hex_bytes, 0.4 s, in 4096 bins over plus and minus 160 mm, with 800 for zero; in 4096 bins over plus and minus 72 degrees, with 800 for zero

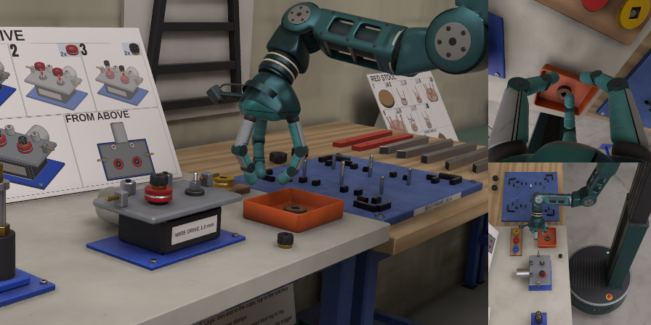R 50 293 1267, 0 100 0, 74 0 68, 40, tips 0 -28 152, 24 14 152, -25 14 152. Camera 356, 1 21 98, 100 -6 0

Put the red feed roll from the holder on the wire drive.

B5D6FC8087FA8059B0B7E8007F480780F80C800800800800
